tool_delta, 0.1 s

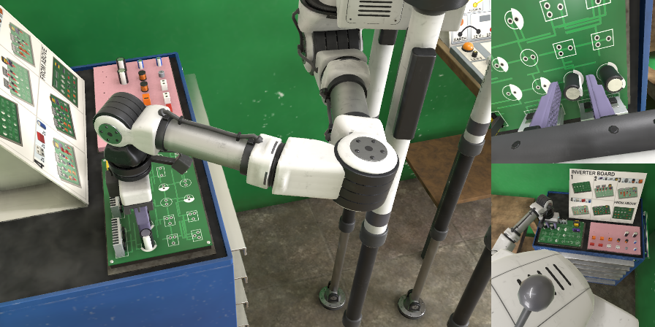R -197 731 619, -1 100 -1, 23 -1 -97, 35. Base. Camera 1732, -1 70 72, 100 2 0

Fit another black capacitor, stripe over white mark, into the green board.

R500500500500500500496 B500500500
